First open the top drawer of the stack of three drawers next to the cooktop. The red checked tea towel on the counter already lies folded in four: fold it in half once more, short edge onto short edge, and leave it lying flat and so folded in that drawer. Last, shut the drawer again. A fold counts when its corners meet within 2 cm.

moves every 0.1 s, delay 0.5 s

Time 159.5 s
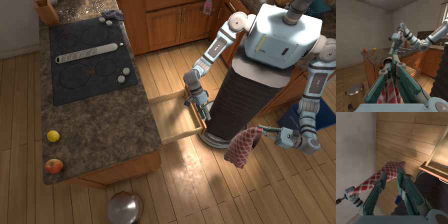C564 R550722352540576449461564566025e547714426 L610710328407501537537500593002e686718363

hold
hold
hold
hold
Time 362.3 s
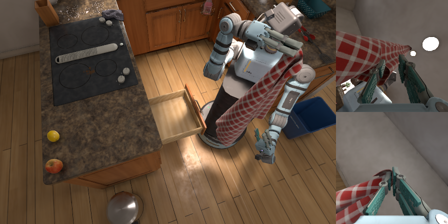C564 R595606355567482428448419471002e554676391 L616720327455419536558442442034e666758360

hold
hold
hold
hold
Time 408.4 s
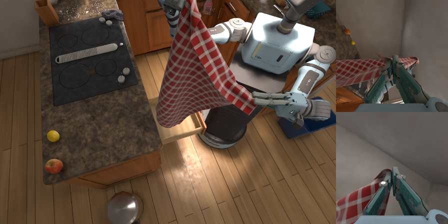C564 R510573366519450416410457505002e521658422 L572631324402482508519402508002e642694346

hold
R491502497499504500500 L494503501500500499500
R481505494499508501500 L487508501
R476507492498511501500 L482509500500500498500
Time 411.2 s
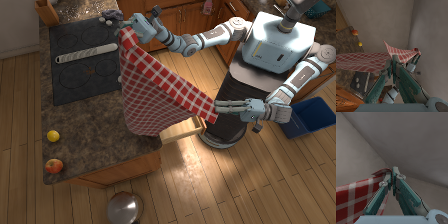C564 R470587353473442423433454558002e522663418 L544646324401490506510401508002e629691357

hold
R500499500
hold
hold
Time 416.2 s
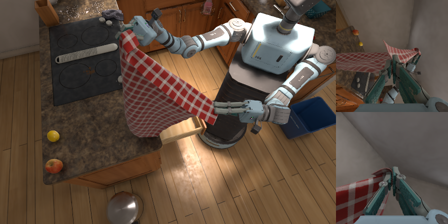C564 R470591353473442423433454558002e522665418 L544650324401490506510401508002e629693357

R501519500e500520500 L501518501e500519500
R501518500e500518499 L500518500e500518499
R501518500e500518499 L500518500e500519499
R500516500e501516499 L501516500e500518498
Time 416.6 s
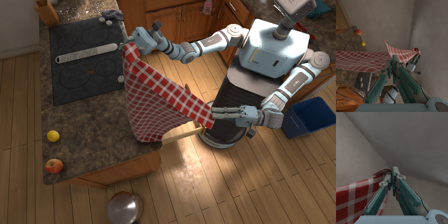C564 R469601353473442423433454558002e522676418 L544660324401490506510401508002e629702358

R500509500e501509498 L501509500e500512498
hold
L501500500
hold
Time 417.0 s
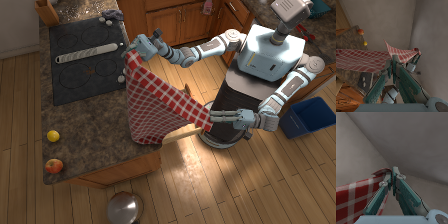C564 R470609353473442423433454558002e522684418 L544668325401490506510401508002e629710358

hold
hold
hold
hold
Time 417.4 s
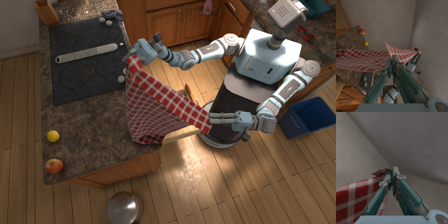C564 R469612353473442423433454558002e522688418 L544671324401490506510401508002e629716357

R501502500 L501502501
R501508500e500509500 L501508501e500508500
R501516500e500517500 L500516500e500516500
R501523500e500524501 L500523499e500522500
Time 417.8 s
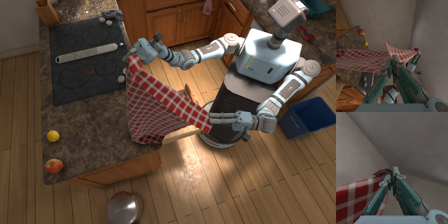C564 R469612353473442423433454558002e522688418 L544671324401490506510401508002e629716357

R500525500e499526501 L500525499e500524501
R500524500e499524501 L500524500e500523501
R501520500e500521500 L501520501e500520500
R501517501e500517500 L501517501e500518500
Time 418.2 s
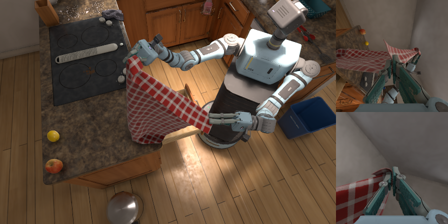C564 R470615353473442423433454558002e522690418 L544674325401490506510401508002e629717357

R501518501e500518500 L501518500e500519499
R501514500e501515498 L500515500e499516498
R501508499e501508498 L500508500e499510498
hold
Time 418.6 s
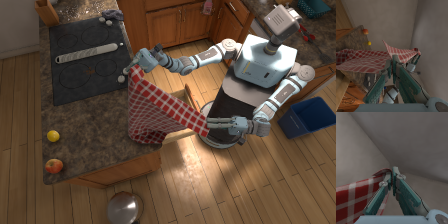C564 R469625353473442423433454558002e522700418 L544684324401490506510401508002e629727358

hold
hold
R500500501
hold
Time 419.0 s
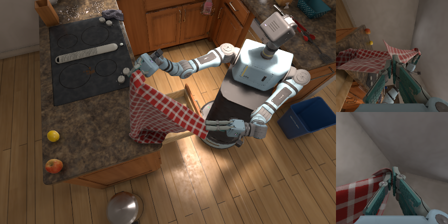C564 R470632353473442423433454558002e522707418 L544691324401490506510401508002e629735357

hold
R496516499505503501500 L501503500501500499500
R492532499509505501500 L502506500
R490540499511506501500 L501508500501500499500
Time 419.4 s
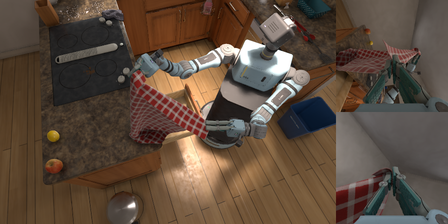C564 R470632353473442423433454558002e522708418 L544691325401490506510401508002e629735357

R489541499512507501500 L499509499500501498500
R490541499513507501500 L500509499500501498500
R491541499513506501500 L501509499
R491542499513506501500 L501509500501500499500
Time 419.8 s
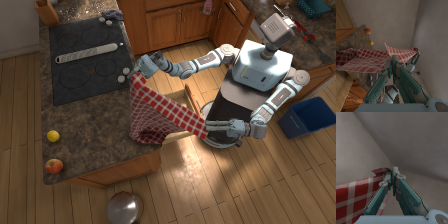C564 R469636353471446421435451558002e522709418 L544692324401491506510401508002e629735357

R490543500513506500500 L500509501501501498500
R490543501514505501500 L500509501501501498500
R491542503514504502500 L500509500501501498500
R493542504514503502500 L500509499
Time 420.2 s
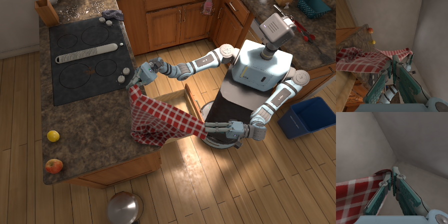C564 R464654352463459416441441555002e519719423 L544695324400493507508401507002e630737357

R494541504514501502500 L501509499501500498500
R494541504515500502500 L501509500501500498500
R494544505515500502500 L501509500501501498500
R494543506515500502500 L501509500501501498500
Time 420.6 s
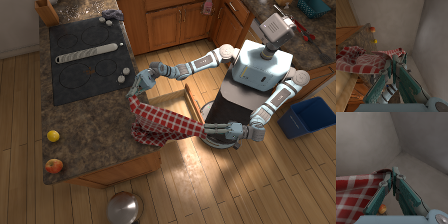C564 R460672353457475413446430547002e519727429 L544699324400495507506400506002e630739358

R494543506515500502500 L501508500501501497500
R495542506515500502500 L500506500
R495541506515500502500 L500504500
R496538505514500501500 L501500500
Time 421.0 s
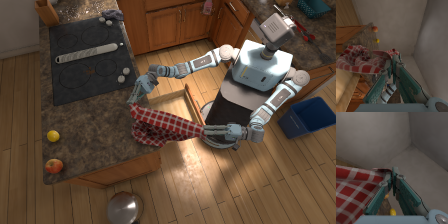C564 R457690354456491411450420533002e518732435 L544703324400497508503400505002e631740358

R496532503512500501500 L501497500
R497520502508500501500
hold
hold
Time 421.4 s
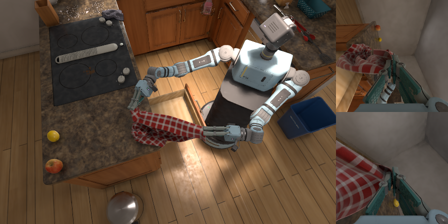C564 R454708357455509411453413515002e518736441 L544707324400500509500400503002e631741358

R501499500 L501499500
hold
hold
hold
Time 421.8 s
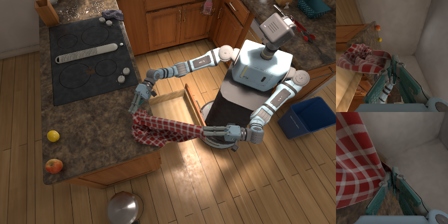C564 R453720358455520413454411503002e518738442 L544706324400500509500400503002e631740358

hold
hold
hold
hold
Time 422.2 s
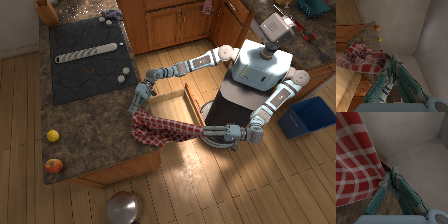C564 R453720358455520413454411503002e518738442 L544706324400500509500400503002e631740358

hold
R502508502502501501500 L500502500
R504516504504501502500 L500505500500501500500
R505520505505502502500 L501506500
R505520504506502501500 L501506500500501500500
R505521504506502501500 L501506499500501500500
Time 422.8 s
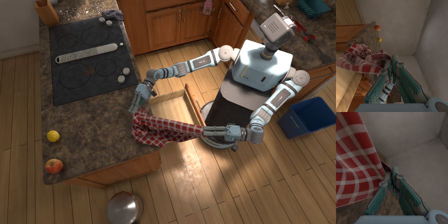C564 R453720358455520413454411503002e518738442 L544706324400500509500400503002e631740358

R504521505506501502500 L501506499
R504520505505501502500 L501506500500501500500
R503518505505501501500 L500505501500502500500
R502512503 L500503500
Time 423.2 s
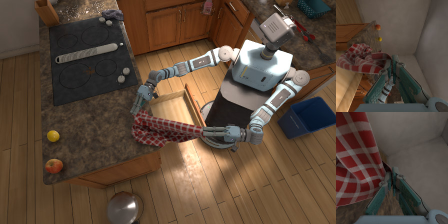C564 R454726360452524415456410499002e519740445 L544708324401500510500400504002e631741358

hold
hold
hold
hold
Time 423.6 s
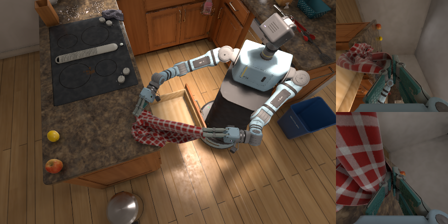C564 R456735362450529418458409494002e520744449 L544710324401500512501400504002e632742358

L501500500500500500518
hold
hold
hold
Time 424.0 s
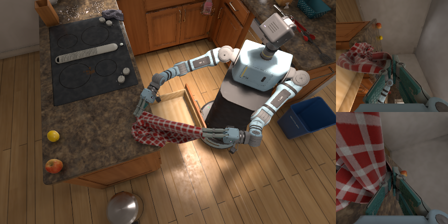C564 R456737362450530419458409492002e521745450 L544711324401500513501400503002e632742357

hold
hold
hold
hold
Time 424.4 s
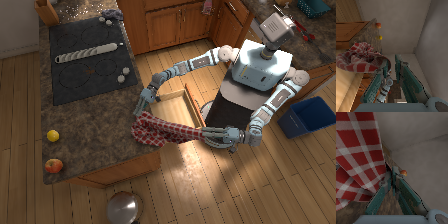C564 R456737362450530419458409492002e521745450 L544711324401500513501400504020e632742358

hold
hold
hold
hold
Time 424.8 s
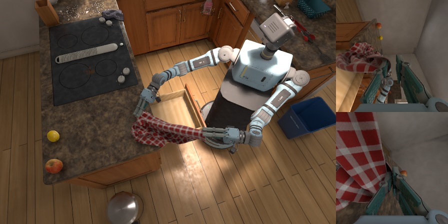C564 R456737362450530419458409492002e521745450 L544711324401500513501400503020e632742357

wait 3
R497502510501502501500 L509499498502499498510
R493505519502503502500 L517499496504498495500
R490506523503504502500 L522498496504497493500
R489507522503504501500 L522498495504497492500
R489507523503504501500 L522499495504498492500
R489507523503504502500 L521499494504498492500
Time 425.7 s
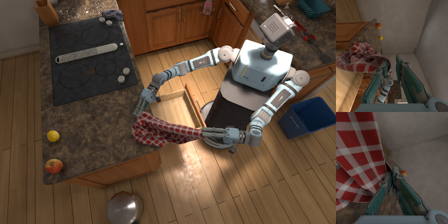C564 R456737362450530419458409492002e521745450 L544711324401500513500400503020e632742357

R490506523503505502500 L521499495504498493500
R491506522503505502500 L521499495505498493500
R491506522503504501500 L520499495505498493500
R491506521502503501500 L518498495504498493500
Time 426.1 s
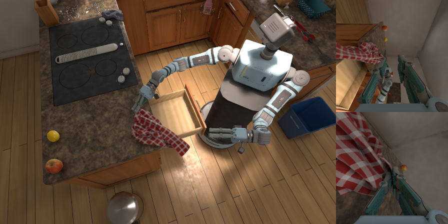C564 R452740372445532423460409491002e520743458 L554711322401509508490401497030e635744356

R495504513501502501500 L511499497
hold
hold
hold
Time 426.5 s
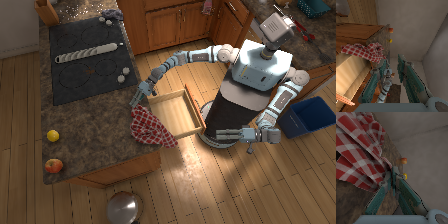C564 R448743381439533428462408490002e520738467 L562710319402519506481402490030e639743352

hold
R500500500 L501498501
Re501499499 L501495501e500495500
Re501496499 L500492500e500492500
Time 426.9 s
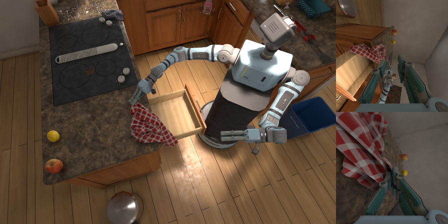C564 R446744386437533430463408490002e520734472 L566710318403523505476404487030e641742349

Re502494499 L500489500e500488500
R501501500e502494499 L500488500e500487500
R501501500501500500500e503493499 L500485500e500484500
Re503492498 L500483500e500482500
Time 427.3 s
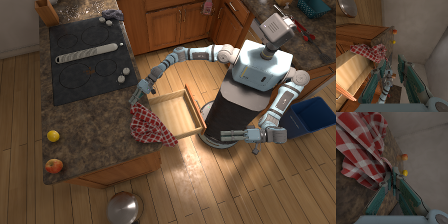C564 R446744386437533430463408490002e520735472 L566710319403523505476404487030e641741349

Re504491498 L501481500e500481500
R500500501e504491498 L501480500e500479500
Re504491497 L501479500e500478500
Re505491496 L500479500e500478500
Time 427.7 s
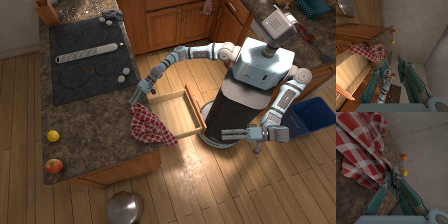C564 R446744386437533430463408490002e520733472 L566705318403524505476404487030e641737349

Re505491496 L500479501e500479500
Re505491495 L500480501e500479500
Re505492495 L500481500e500480500
R500499500e504493495 L500483500e500482500
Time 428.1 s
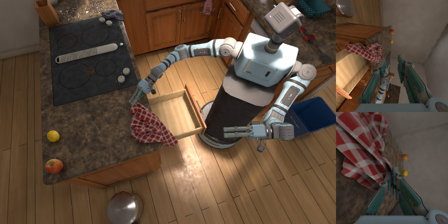C564 R446744386437533430463408489002e522729471 L566696318403524505476404487030e641729349

Re503493496 L501485500e500485499
Re503494497 L501487500e500487499
L500490500e500490500
L500493500
